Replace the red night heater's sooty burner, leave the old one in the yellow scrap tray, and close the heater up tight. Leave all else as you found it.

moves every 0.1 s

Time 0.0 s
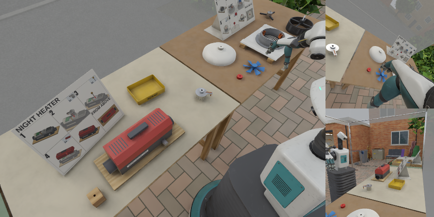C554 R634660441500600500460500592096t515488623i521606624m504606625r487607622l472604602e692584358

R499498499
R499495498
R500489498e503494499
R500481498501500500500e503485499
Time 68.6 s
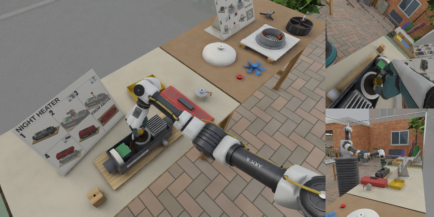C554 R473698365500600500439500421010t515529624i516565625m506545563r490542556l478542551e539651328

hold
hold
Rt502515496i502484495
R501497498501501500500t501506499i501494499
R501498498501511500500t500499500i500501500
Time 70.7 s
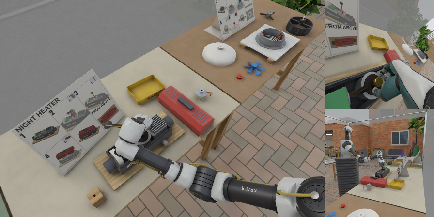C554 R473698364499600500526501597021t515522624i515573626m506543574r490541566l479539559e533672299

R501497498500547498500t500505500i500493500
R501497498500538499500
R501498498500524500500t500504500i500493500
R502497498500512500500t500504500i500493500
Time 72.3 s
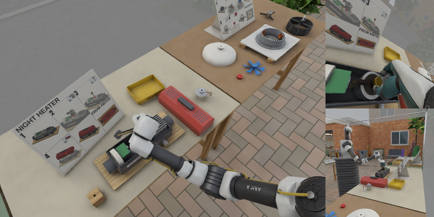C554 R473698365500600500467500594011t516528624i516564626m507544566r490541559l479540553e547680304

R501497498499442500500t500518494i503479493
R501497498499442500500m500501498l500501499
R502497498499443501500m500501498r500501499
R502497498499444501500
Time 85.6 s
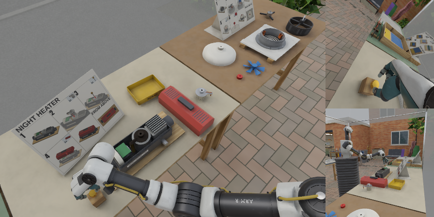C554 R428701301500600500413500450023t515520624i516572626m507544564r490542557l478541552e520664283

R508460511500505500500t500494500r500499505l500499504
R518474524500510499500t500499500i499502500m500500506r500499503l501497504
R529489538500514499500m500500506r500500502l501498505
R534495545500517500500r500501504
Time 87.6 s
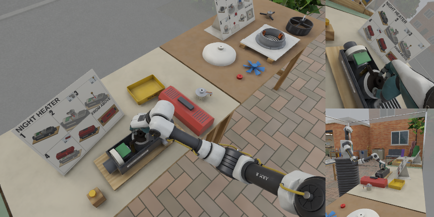C554 R473703364500600500405500530023t515521624i515574625m506543574r490540566l479539559e562678318

hold
hold
R500497499t500503500i500497500
R500496499t500507499i500495500m500500499r500500499
Rt501514497i501488498m500500497r500500497l500500498
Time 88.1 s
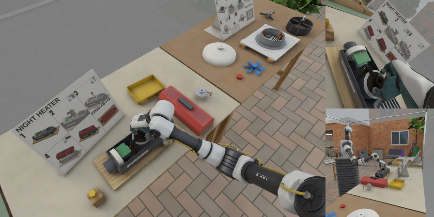C554 R473703364500600500405500530019t515524624i515571625m506543574r490540566l479539559e562678318

Rt501518496i502484497l500500497
Rt500501501i500498501m500500501r500500501l500500501
Rt500497501i500501501l500500502
Rt500504499i500494498m501500500r500501500l500501500
Rt501512497i502487496m500500497r500500497l500500497
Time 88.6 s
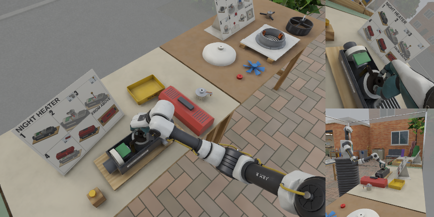C554 R473703364500600500405500530011t516529624i516567625m506543573r490541565l479540558e562678319

Rt501513496i502486496
Rt501514496i502486496m500500497r500500497l500500498
Ri501486496m500500497r500500497l501501498
Rm500500497l501501498
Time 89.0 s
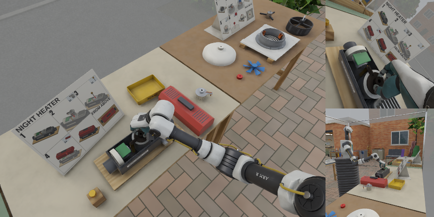C554 R473703364500600500405500530010t516530623i516566624m506543569r490540561l479540555e562678318

Rm500500497r500500497l500501498
Rm500500497l500500498
R501497499m500500497r500501497l500500498
R501491498
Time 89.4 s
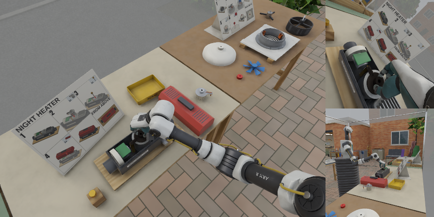C554 R473703364500600500405500530010t516530623i515566625m506543565r491541558l479540553e562678319

R501482498m500501498l500501498
R501467499r499501499
R502455499
R502457499
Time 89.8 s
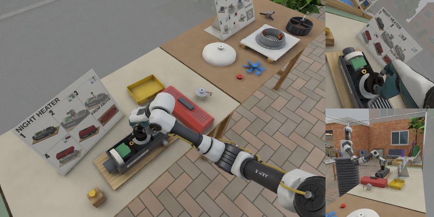C554 R474689364500600500405500530010t516530623i515566624m506544563r490542557l478541551e560675321

R502469499t500513496m500501499r500501499
R501484498
hold
hold
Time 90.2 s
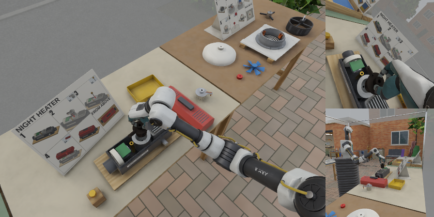C554 R474684364500600500405500530011t515530623i515566625m506545563r490542556l478541551e559672323

hold
B501497499
B503490495
B507478489
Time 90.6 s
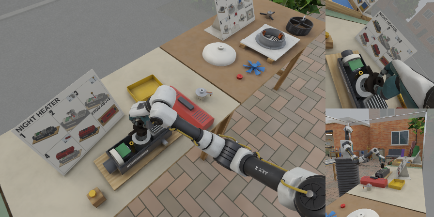C554 R475684366500600500405500531011t515530623i515566624m506545563r490542556l478541551e559672325

B510466484
B513455479
B516446475
B518441472
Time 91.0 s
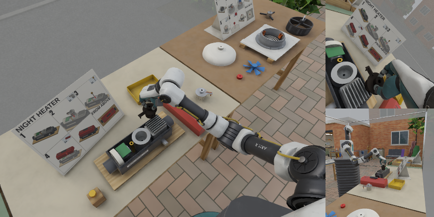C554 R485684393500600500407500537011t515530623i515566625m506545563r490542556l478541551e566672344

B518437470
B518436469
B518437470
B517441472
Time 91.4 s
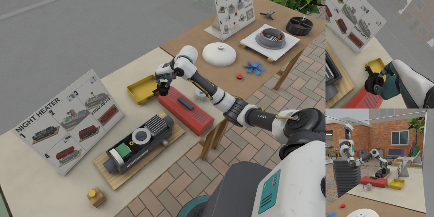C554 R501684428500600500410500544011t515530623i515566625m506545563r490542556l478541551e577672371

B515447475
B513456479
B510466484
B507478489
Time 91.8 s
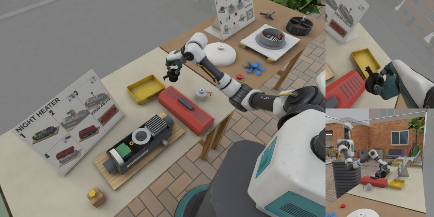C554 R513684449500600499413500549011t514530623i515566625m506545563r490542556l478541551e587673390

B503490494
hold
Rt502514496r500501500
hold
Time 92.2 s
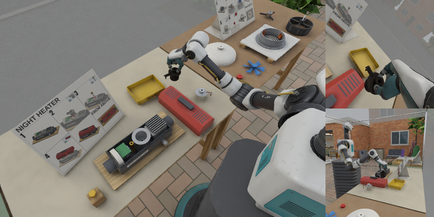C554 R514684449500600500413500550011t515530623i515566625m506545563r490543556l478541551e588673392

hold
hold
hold
hold
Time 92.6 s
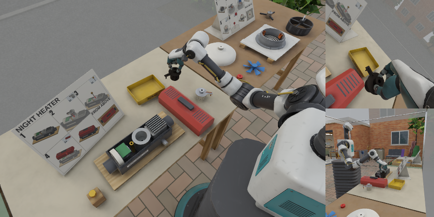C554 R514684451500600499413500550011t515530623i515566625m506545563r490543556l478541551e588672393

hold
hold
hold
R484499503500503500500
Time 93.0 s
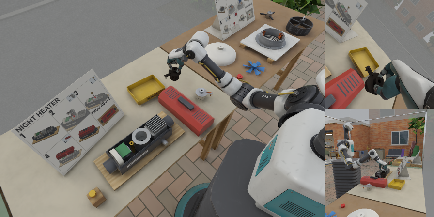C554 R514684451500600500413500550011t515530623i515566625m506545563r490543556l478541551e588672392

R466501507500506500500
R450500508500509500500
R446500508501510500500
R446503507501511500500
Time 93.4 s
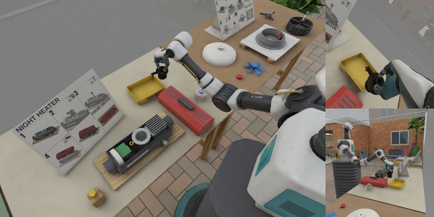C554 R495686455500600499420501560011t515530623i515566625m506545563r490543556l478541551e567668387

R451510506501511500500
R462523504501508500500
R475534501
R490533499
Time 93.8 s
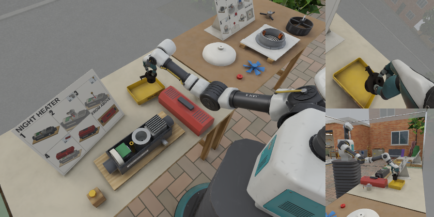C554 R481697457501600499426501567010t515530623i515566625m506545563r490543556l478541551e552659383

R498523498
R501510498
hold
hold
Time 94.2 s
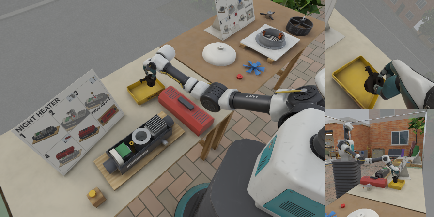C554 R481702457500600499426500567010t515530623i515566625m506545563r490543556l478541551e552661382

hold
R501510498
R501522497
R502527496
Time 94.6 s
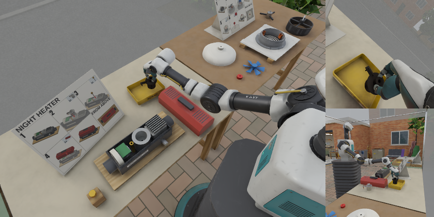C554 R481708456500600499426501567010t515530623i515566625m506545563r490543556l478541551e553661382

R501520497
R501514498
R502510498
R501504498
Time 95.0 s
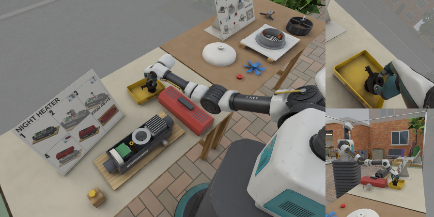C554 R481715456500600499426500567010t515530623i515566624m506545563r490543556l478541551e553662381

hold
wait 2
R501498499t501507498i501493498
R501497498t500501500i500500501
R502494498t500498500i500502500
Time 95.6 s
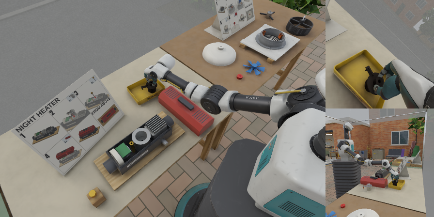C554 R481715456500600500426500567012t515529624i515567625m506545563r490543556l478541551e553662381

R502488498t500496500i500504500
R502472498t500489500i500509499m500499503r500499502l500499501
R501456497t500489501i500511500m500499506r500500504l500498505
R506449496501499500500i500506501r500499504l500499504
